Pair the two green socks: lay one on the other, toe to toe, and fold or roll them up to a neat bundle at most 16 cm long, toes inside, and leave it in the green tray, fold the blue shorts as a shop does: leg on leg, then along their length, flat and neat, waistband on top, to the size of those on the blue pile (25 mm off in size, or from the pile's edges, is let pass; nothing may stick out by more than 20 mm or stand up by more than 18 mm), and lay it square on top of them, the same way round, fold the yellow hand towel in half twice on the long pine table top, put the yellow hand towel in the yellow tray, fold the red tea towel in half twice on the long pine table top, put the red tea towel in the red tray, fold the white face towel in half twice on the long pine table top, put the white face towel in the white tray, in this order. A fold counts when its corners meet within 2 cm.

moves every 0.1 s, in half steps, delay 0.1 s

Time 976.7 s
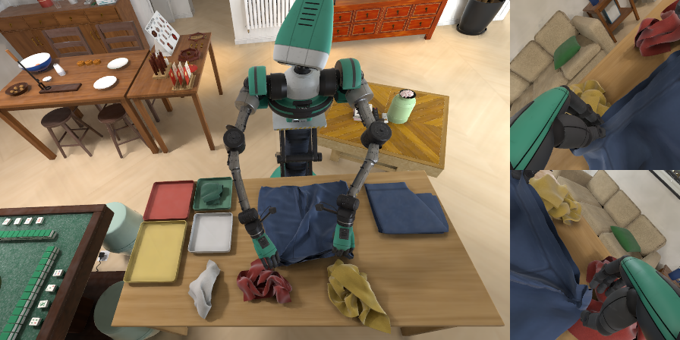C552 R494761340509598485551483416036t515521625i521572626m504573625r487573622l472575609e461691444 L559754343499600494520506598000t517459626i522447626m505451626r487453622l472451609e610692440

R499454515502502499500 L520480508500508500500
R505454524503508501500 L528476507500512500500
R510454533503512501500 L535474508500516500500
R512460538503512501500 L540476509500518500500
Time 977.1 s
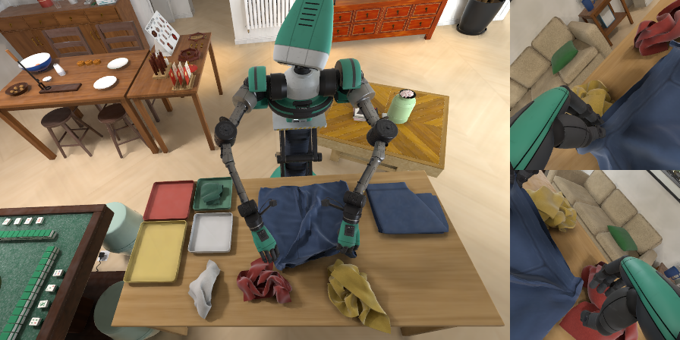C552 R494751344507599485548484414036t515521625i521572626m504573625r487573622l472575609e452680445 L564749345499600494527506596000t517459626i522447626m505451626r487453622l472451609e616691441

R513466540504514500500 L544480509500520500500
R513472536507514502500e488448507 L546490508503518501500
R515478529507512502500e490472508 L546496508503516501500e533494513
R515484524505510502500e490488508 L546502508500516500500
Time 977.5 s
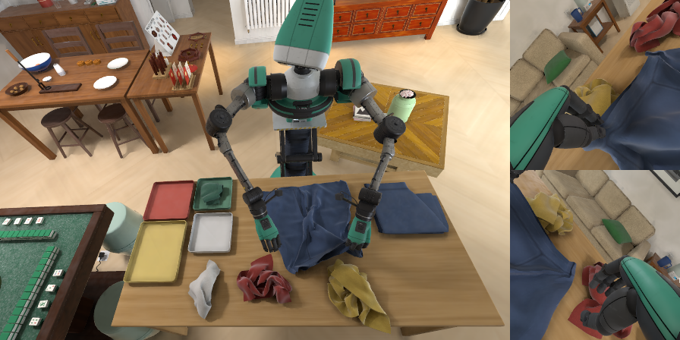C552 R497744352505599488540487409036t515521625i521572626m504572625r487573622l472575609e448666447 L573746346498600495540505592000t517459626i522447626m505451626r487453622l472451609e625690444

R518480521504508500500 L547496506498514501500
R518488521504508500500 L543502507500512500500
R516492515505506502500 L538506505502510499500
R512496508 L526502501500506500500
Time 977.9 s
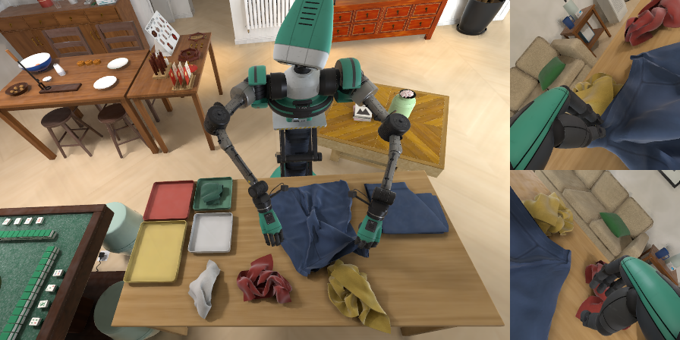C552 R500741356503599490534490406036t515521625i521572626m504572625r487573622l472575609e446663448 L583747348497600495549506587000t517458626i522447626m505451626r487453622l472451609e630689447

R508500505503502501500 L515502501500504500500
L509500501
R501498502
hold
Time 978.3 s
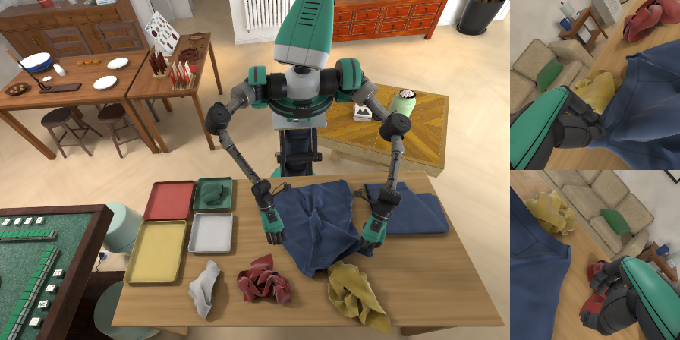C552 R502741357502600492533492406036t515521625i521572626m504572625r487573622l472575609e447662447 L586747348497600495551505586000t517458626i522447626m505451626r487453622l472451609e631690447

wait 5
Lm499493500r501493500l499494500
hold
Lm499493500r501493500l496488503
Lm500490501r501485504l497487502
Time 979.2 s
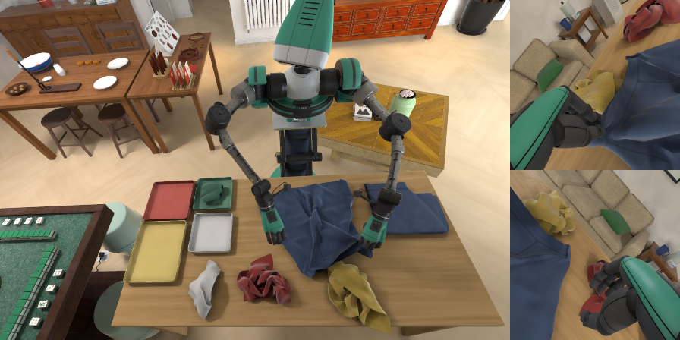C552 R502741357502600492533491406036t515521625i521572626m504572625r487573622l472575609e447662448 L586747348497600495551505586000t517457625i522446627m505446627r488449622l472447609e631690447

Lm500490501r501485504l498487502
Lm500489502r501485504l499486500
Lm500488502r500485502l500486500
Lm500488501r500486501l500486499
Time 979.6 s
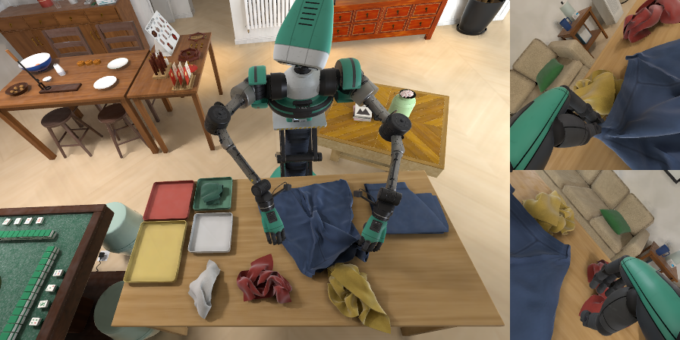C552 R502741357502600492533491406036t515521625i521572626m504572625r487573622l472575609e447662448 L586747348497600495551505586000t513451623i522444627m504433628r489432626l469432612e631690447

Lm500489500r499487500l501486498
Lm500489500r499488499l502486497
Lm500489500r499488499l503486496
Lm500489499r500488498l504489495
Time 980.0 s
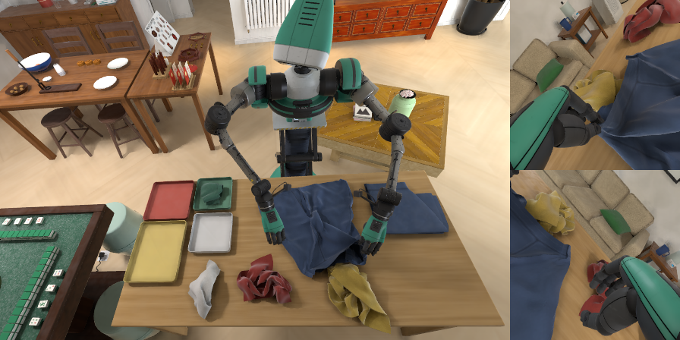C552 R502741357502600492533491406036t515521625i521572626m504572625r487573622l472575609e447662448 L586747348497600495551505586004t513450623i522444627m504419629r488416627l469413610e631690447

Lm500489499r500488498l503491496
Lm500490498r500489497l500490495
Lm500489498r499489497l499494497
Lm500490497r499492497l499496498
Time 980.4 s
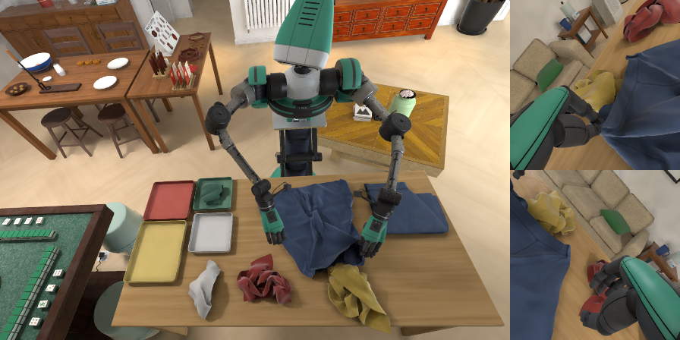C552 R502741357502600492533491406036t515521625i521572626m504572625r487573622l472575609e447662448 L586747348497600495551505586011t513450623i522444627m504405628r488401624l473400605e631690447

Lm500492498
Lm500500499r500501499l500499500
Lm500515501r500510502l500512506
Lr499515503l496513506
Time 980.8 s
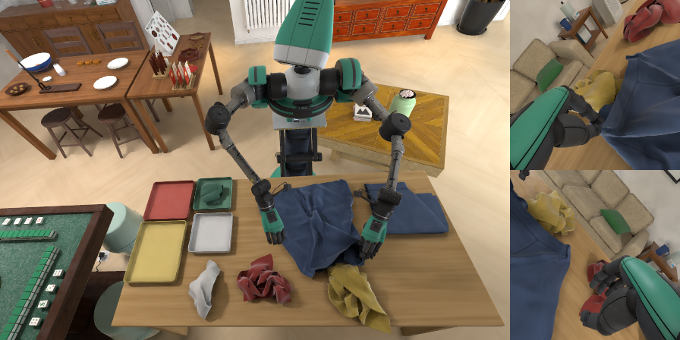C552 R502741357502600492533491406036t515521625i521572626m504572625r487573622l472575609e447662448 L586747348497600495551505586016t513450623i522444627m504395626r487394622l472397603e631690447

Lm498510502r496515502l497513505
Lm499515499r497515501l498514504
Lm499515498r498515500l499514503
Lm500515498r501515499l499512502
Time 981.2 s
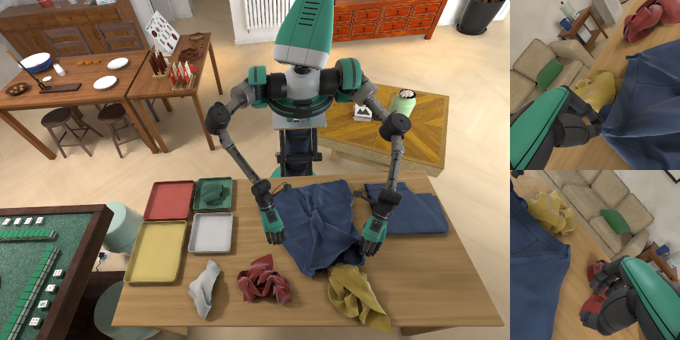C552 R502741357502600492533491406036t515521625i521572626m504572625r487573622l472575609e447662448 L586747348497600495551505586008t513450623i522444627m503412628r484412624l470416611e631690447

Lm501513498r501515498l497507501
Lm501511498r502514498l497504500
Lm501511498r502512498
Lm500511498r502511498l500502500
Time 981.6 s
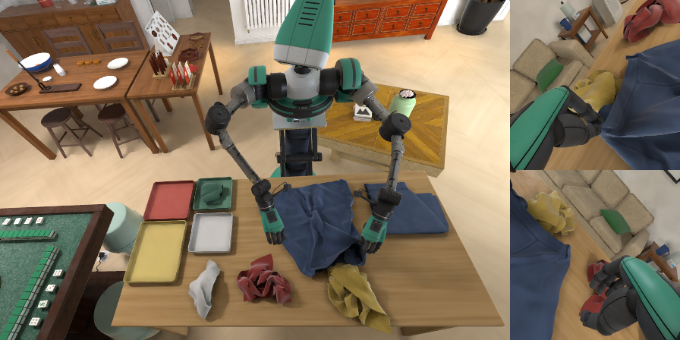C552 R502741357502600492533491406036t515521625i521572626m504572625r487573622l472575609e447662448 L586747348497600495551505586000t513450623i522444627m504431625r485430623l467429613e631690447

Lm500510498r501511498l502505500
Lm501511497r501510498l503506499
Lm501511496r501509497l502504500
Lm501511496r501506498l501502499
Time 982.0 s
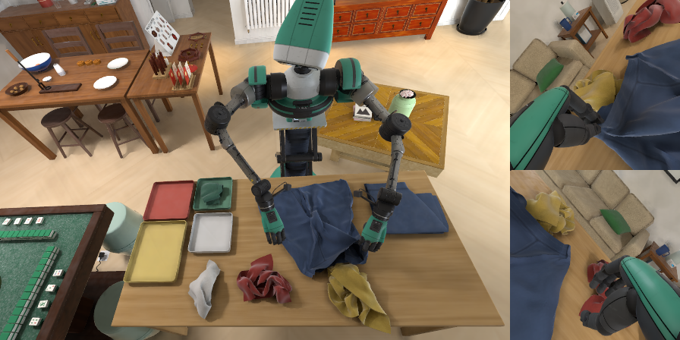C552 R502741357502600492533491406036t515521625i521572626m504572625r487573622l472575609e447662448 L586747348497600495551505586000t513450623i522444627m504439624r487444620l469435613e631690447

L499500503m500511495l502503499
L497500503m501512495l501502499 B501501500
L494500507l502504499 B502503500
L493500509l501504499 B504505500
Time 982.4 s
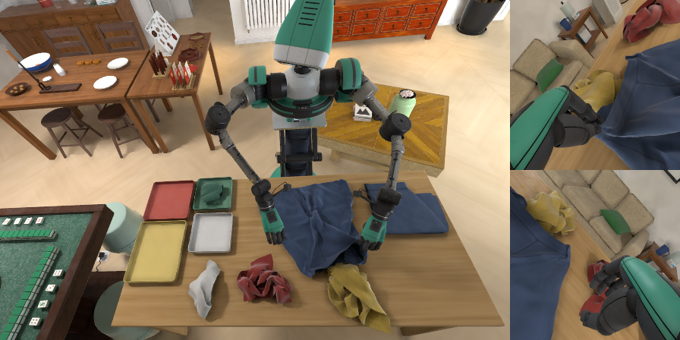C552 R502741357503600492533491406036t515521625i521572626m504572625r487573622l472575609e447662447 L586747348497600495551505586000t513450623i522444627m504441624r488450618l471438612e632690447

L490500512m500512495 B506506500
L486500514l501503499 B507508499
L482500515l501502499 B508509499
L482500520m501512494 B510510499
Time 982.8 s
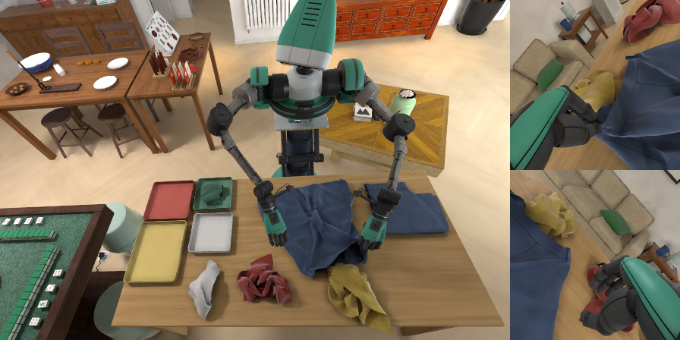C552 R504741355503600492533491406036t515521625i521572626m504572625r487573622l472575609e450662445 L586747348497600495551505586000t513450623i522445627m504441624r488450618l472442611e636690446

L481500522l501502498 B510511500
L478500521l501502498 B510512499
L480498520l501502498 B510512499
L480496520l501502499 B511512499
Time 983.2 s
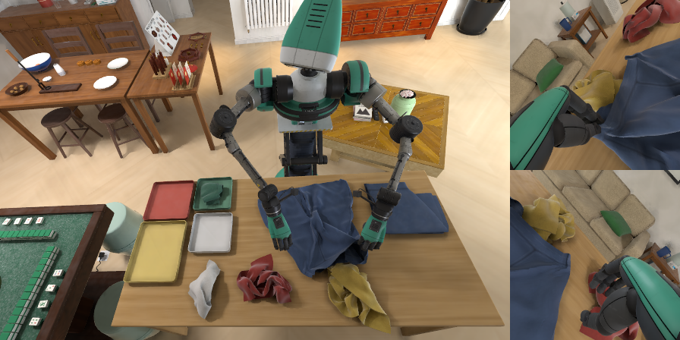C552 R508741351502600492532492406036t515521625i521572626m504572625r487573622l472575609e454662441 L586748348497600495551505586000t513450623i522445627m503441624r488450618l473445608e642690443

L480500520 B510511500
L480500520 B509510500
L483500517 B508509500
L485496516 B507508499
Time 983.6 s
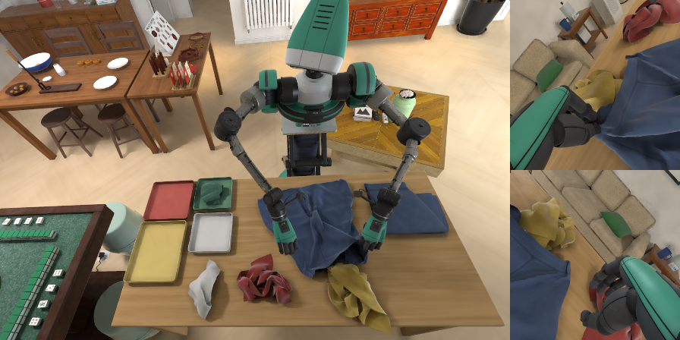C552 R513741346502600492532492406036t515521625i521572626m504572625r487573622l472575609e459662437 L586748348497600495551505586000t513450623i522445627m503441624r488450618l474447607e648691440

L490498512 B506506499
L493500509 B504504500
L495500504
hold
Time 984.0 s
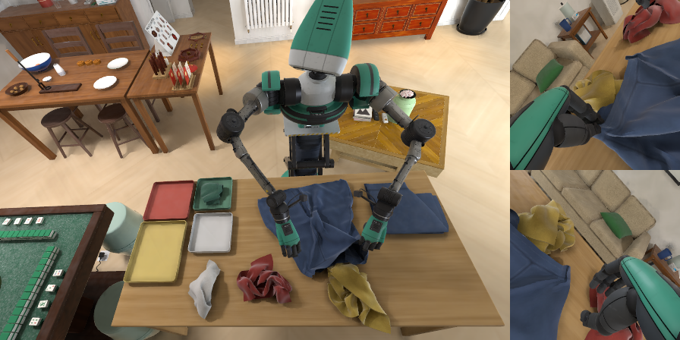C552 R515741344502600492532492406036t515521625i521572626m504572625r487573622l472575609e461662435 L586747348497600495551506586000t513450623i522445627m503441624r488450618l474447607e651691437

hold
hold
hold
hold
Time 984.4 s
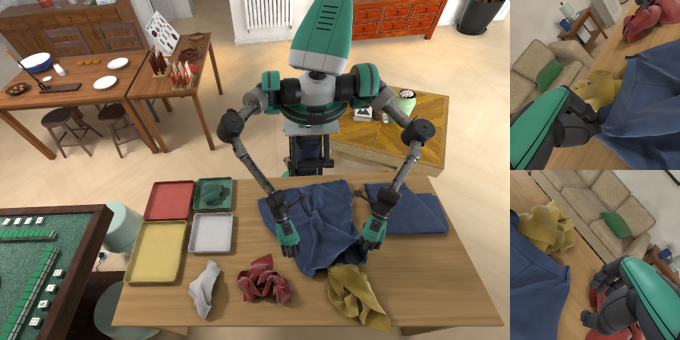C552 R515741344502600492532491406036t515521625i521572626m504572625r487573622l472575609e461662434 L586747348497600495551505586000t513450623i522445627m503441624r488450618l474447607e651691437

R504500499 L499498503
R508502499500498500500 L498498505
R518504496497494499500 L497498510500502500500
R526508490497492499500 L495500515500504500500
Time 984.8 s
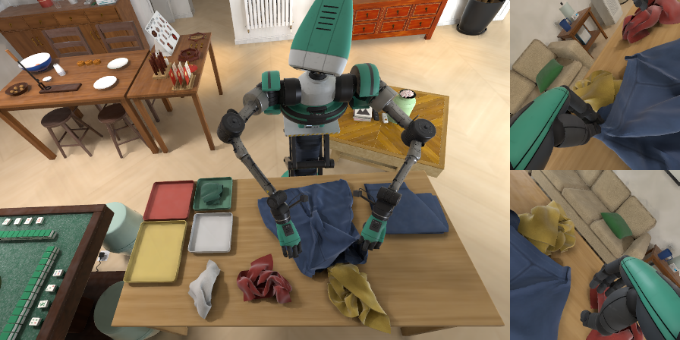C552 R516741343502600492533492406036t515521625i521572626m504572625r487573622l472575609e462662434 L586747348497600495551505586000t513450623i522445627m503441624r488450618l474447607e651691437

R534512489497490499500 L492498520500504500500
R540512487497488499500 L493498522500504500500
R542512486497488499500 L492498524500504500500
R541512485497488499500 L492498524500506500500
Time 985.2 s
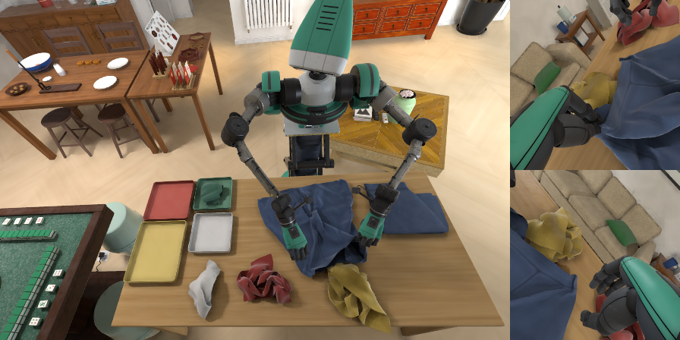C552 R523744341504599490540490409036t515521625i521572626m504572625r487573622l472575609e466665431 L584747352497600495554506584000t513450623i522445627m503441624r488450618l474447607e653691439

R542514486497488499500 L492498524
R542514486497490497500 L492498524502504499500
R536512487497490497500 L493498522502504499500
R528508490496492500500 L494498517501504502500
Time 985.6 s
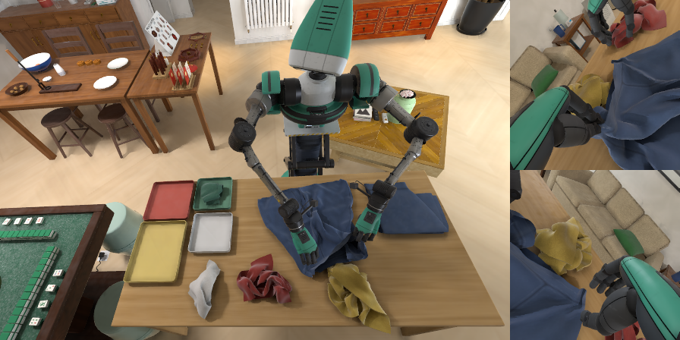C552 R532747338506599489547488413036t515521625i521572626m504572625r487573622l472575609e473670428 L583747357497600496557505582000t513450623i522445627m503441624r488450618l474447607e655691441

R521504492497494499500 L496498512
R513504495 L498498507500502500500
hold
hold
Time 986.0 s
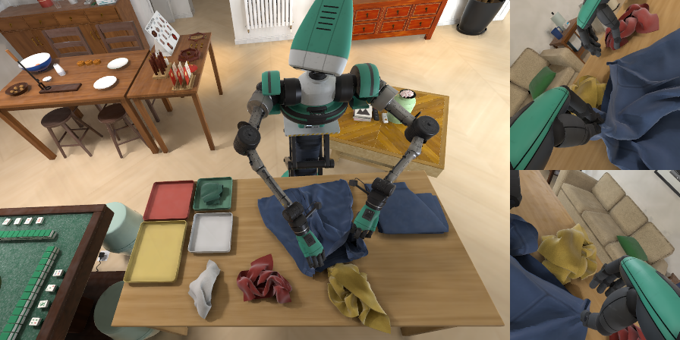C552 R537748336507599488551486415036t515521625i521572626m504572625r487573622l472575609e477674427 L582747360497600496558505581000t513450623i522445627m503441624r488450618l474447607e656691442

R498498501498500501500
hold
hold
hold
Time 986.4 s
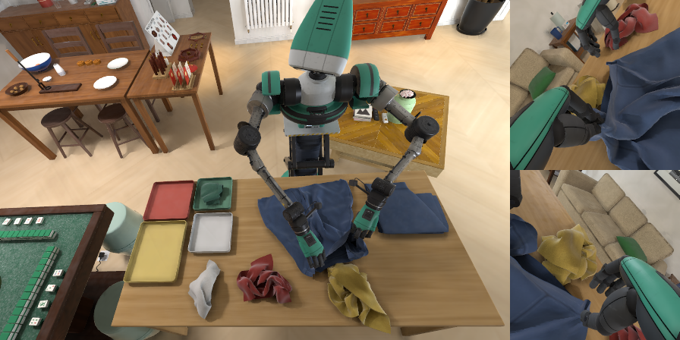C552 R537748336507599487551486415036t515521625i521572626m504572625r487573622l472575609e477673427 L582747360497600496558505581000t513450623i522445627m503441624r488450618l474447607e656691442

R503500497500504500500e511494496
R509502490500508500500e521492494
R516506481500516500500e536494489
R523512475500522500500e549502488
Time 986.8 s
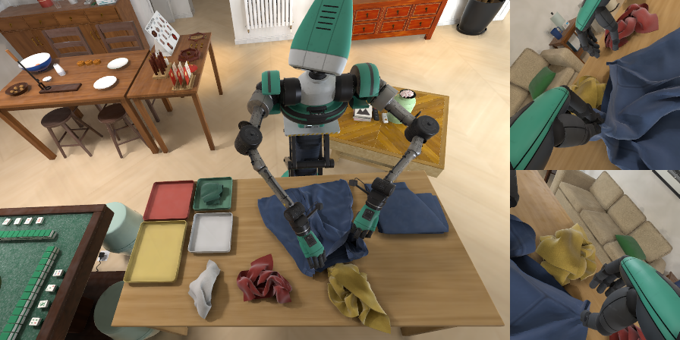C552 R538748335507599487549486414036t515521625i521572626m504572625r487573622l472575609e479672426 L582746360497600496558505581000t513450623i522445627m503441624r488450618l474447607e656691442

R527514469500528500500e558516489 L500498500
R527518469500530500500e564530493
R524528478500526500500e558534495
R518530485501522502500
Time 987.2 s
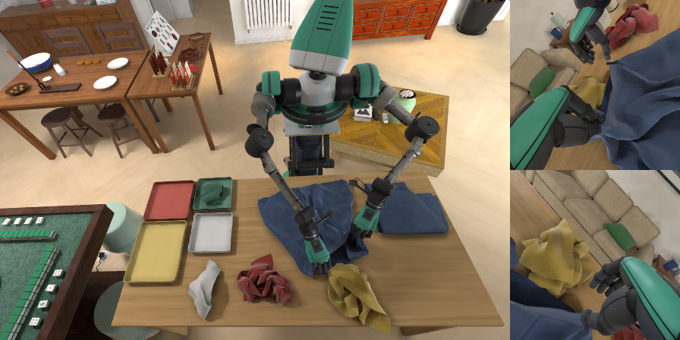C552 R543752329505599487531486406036t515521625i521572626m504572625r487573622l472575609e490676424 L582747360497600496558505581000t513450623i522445627m503441624r488450618l474447607e656691442

R511540489503518503500
R506544493505514502500
R506546498505510502500
R504540499505508502500
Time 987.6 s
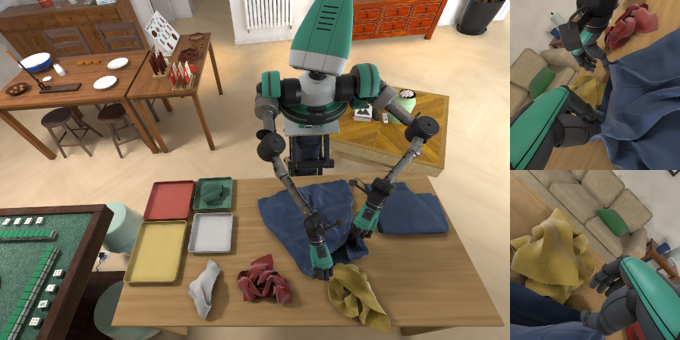C552 R545760326502599490519489402036t515521625i521572626m504572625r487573622l472575609e501684425 L582747360497600496558505581000t513450623i522445627m503441624r488450618l474447607e656691442

R500532506504506500500
R499526513504506500500
R497522514504504500500
R499522515504502500500
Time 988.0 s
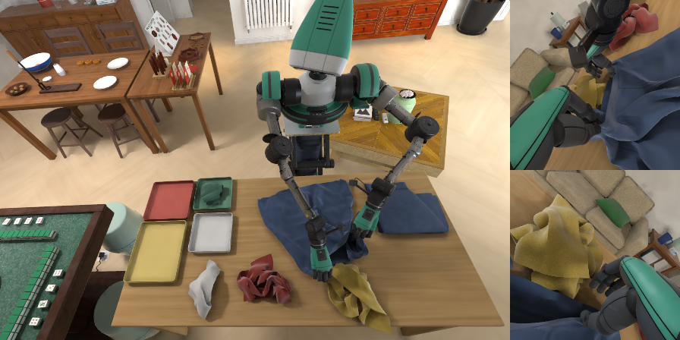C552 R545767328501600493514493401036t515521625i521572626m504572625r487573622l472575609e508690426 L582747360497600496558505581000t513450623i522445627m503441624r488450618l474447607e656691442

R498518511503502501500e495514504
R499512509503500501500e495514504
R498508507
R498508505t499499500
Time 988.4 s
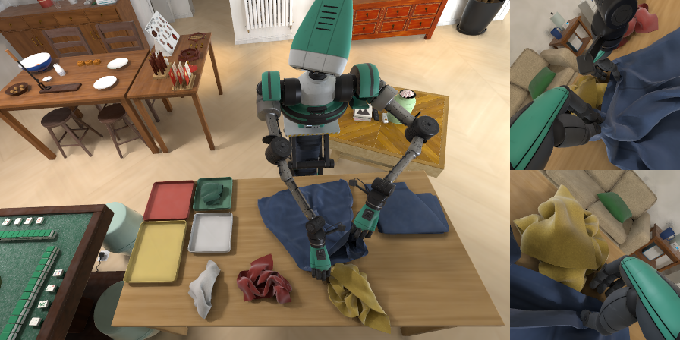C552 R545771330500600496512496401035t516522625i521572626m504572625r487573622l472575609e507692427 L582747360497600496558505581000t513450623i522445627m503441624r488450618l474447607e656691442

R499508503
Rt499496500
hold
Rt499495500
Rt499499501i500496500m500497500r500497500l500497500
Rt500502501i500494500m500495500r500495500l500495500
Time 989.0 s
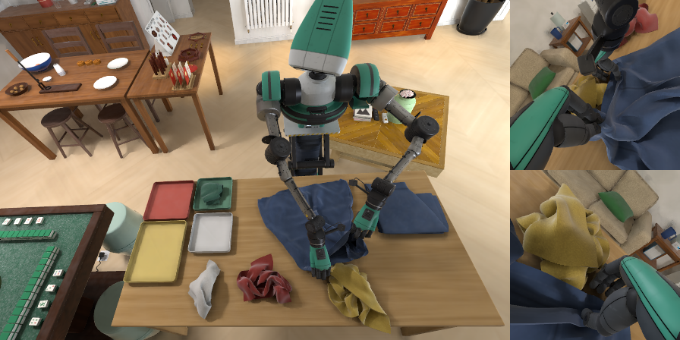C552 R545771331500600496513496401034t515524623i521572626m504572625r487572622l472575609e507692427 L582747360497600496558505581000t513450623i522445627m503441624r488450618l474447607e656691442

Ri500494500m500495500r500495500
Rt500503501i500494500m500495500r500495500l500495500
Rt500504500i500494500m500495500r500495500l500495500
Rt500504500i500494500m500495500r500495500l500495500
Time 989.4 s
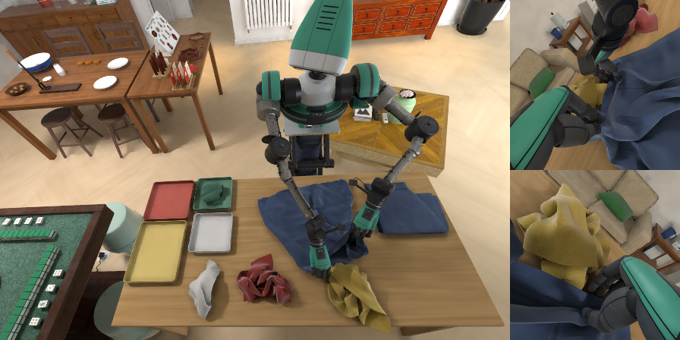C552 R545771331500600497513497401025t515526625i521565626m504566625r487566622l472569609e507692427 L582746360497600496558505581000t513450623i522445627m503441624r488450618l474447607e656691442

R498508501t500506500i500494500m500495500r500495500l500494500
Ri500494500m500495500r500495500l500494500
R498508501t500506500i500493500m500495500r500495500l501494500
R497508503i500493500m500494500r500495500l501494500
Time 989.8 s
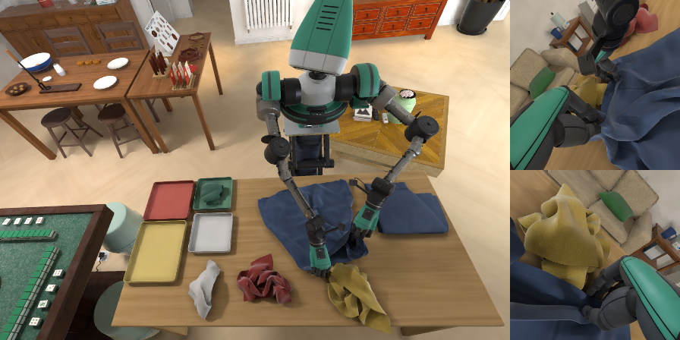C552 R545771331500600497513497401016t515529625i521558626m504560626r487560622l472562609e506692427 L582746360497600496558505581000t513450623i522445627m503441624r488450618l474447607e656691442

R497508503t500502499i500493499m500494500r500495500l500494500
R497508503i500492498m500494499r500494500l500495500
R497508503m500494499r500494500l500495500
R498508505m500494500r500494500l500494500
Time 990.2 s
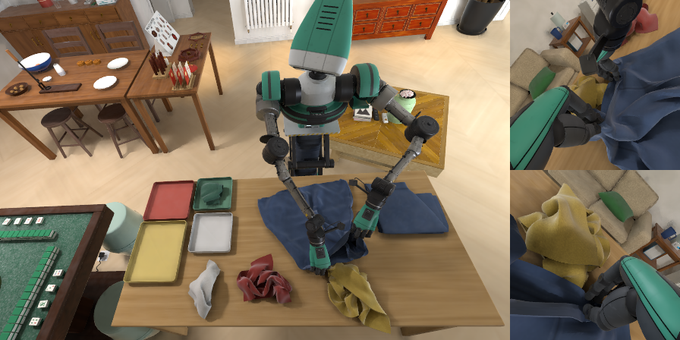C552 R545771332500600496513496401005t515531624i521549625m504554625r487554622l472555609e504691427 L582747360497600496558505581000t513450623i522445627m503441624r488450618l474447607e656691442

R498506505r500494500l500494500
hold
R497506503t501512497i500495498m501497498
Rt502524491i499489495m501494496
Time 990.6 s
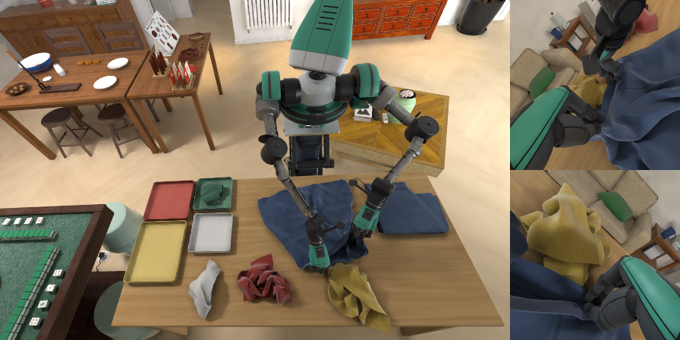C552 R545771332500600496513496401000t515533623i521547624m504549626r487548622l472549610e503691426 L582747360497600496558505581000t513450623i522445627m503441624r488450618l474447607e656691442

R499504503t504533485i498484492m501492494
hold
Rm501491495
Ri497482491
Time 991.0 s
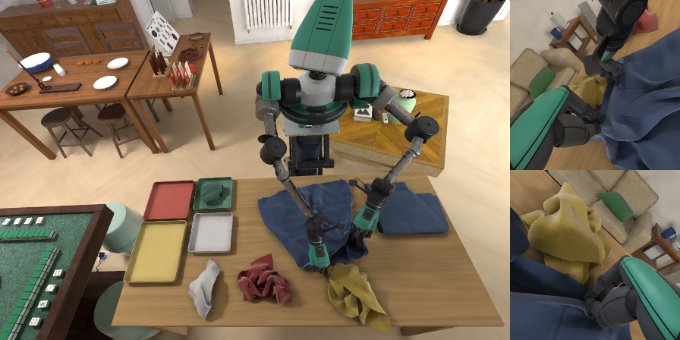C552 R545771333500600496513496401000t516541622i522548625m504549625r487547622l472549609e502690426 L582747360497600496558505581000t513450623i522445627m503441624r488450618l474447607e656691442

hold
Rm498490495
Rt503527486i497481490
Rm498490495
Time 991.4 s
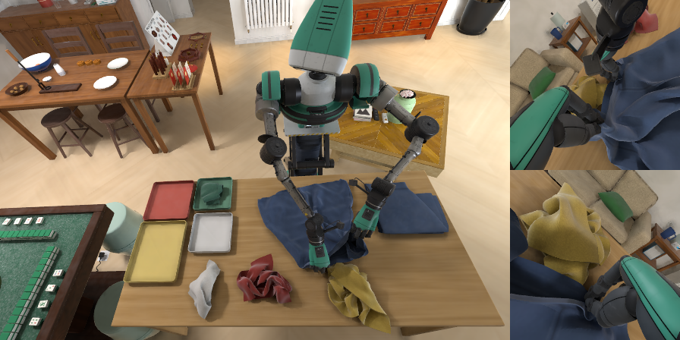C552 R545771333500600496513496401000t516541622i521548625m506549625r487547622l472549609e502690426 L582746360497600496558505581000t513450623i522445627m503441624r488450618l474447607e656691442

Ri497481490
Rm500489495
R498500501
R498498501
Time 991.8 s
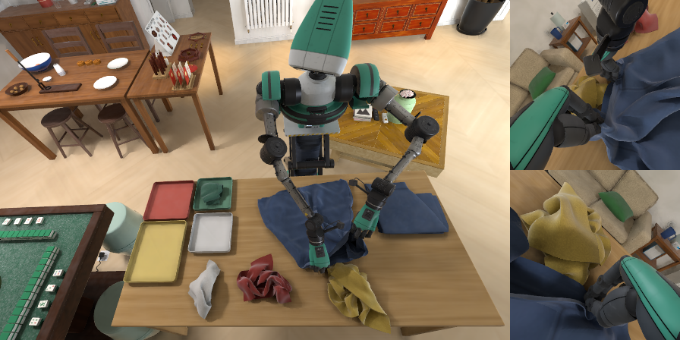C552 R545772333500600496513496401000t516542622i522547625m504548625r487547622l472549609e502690426 L582747360497600496558505581000t513450623i522445627m503441624r488450618l474447607e656691442

R496492501500496500500t504526487
R493486503500494500500
R490480502497492499500
R488476502497490499500
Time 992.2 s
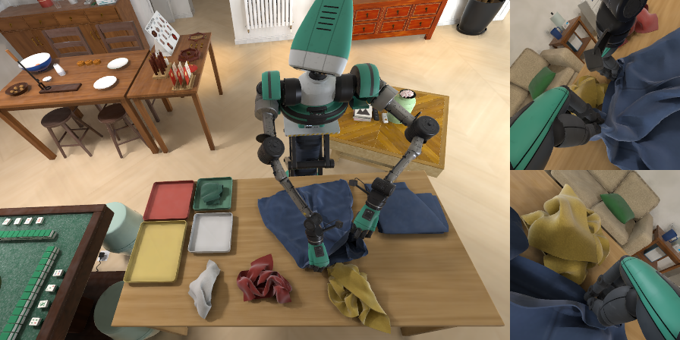C552 R544770333500600496516496401000t515544621i522548625m503546625r487547622l472549609e499689426 L582747360497600496558505581000t513450623i522445627m503441624r488450618l474447607e656691442

R489474500500490500500
R490478502500490500500
R493484503500492500500
R496488501
